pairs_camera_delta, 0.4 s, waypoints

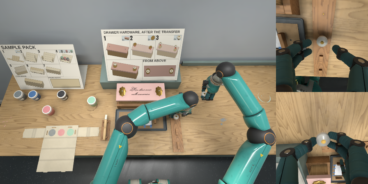R 363 8 873, 0 42 91, -1 91 -42, 21, tips 0 -19 144, 12 21 146, -12 18 145. L 227 129 906, 0 42 91, 100 0 0, 45, tips 0 32 146, 12 -31 147, -12 -31 147. Base. Camera 956, 0 -42 -91

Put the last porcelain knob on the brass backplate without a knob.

R: position x=+0 y=+0 z=+0 grip=-15 thumb thumb_x=+0 thumb_y=+25 thumb_z=-12 index index_x=+0 index_y=-22 index_z=-9 middle middle_x=+0 middle_y=-18 middle_z=-7 | L: position x=+0 y=+16 z=+35 grip=-11 thumb thumb_x=+0 thumb_y=-9 thumb_z=+0 index index_x=+0 index_y=+8 index_z=+0 middle middle_x=+0 middle_y=+8 middle_z=+0 | base forward=+0 left=+0 turn_left=+0.0
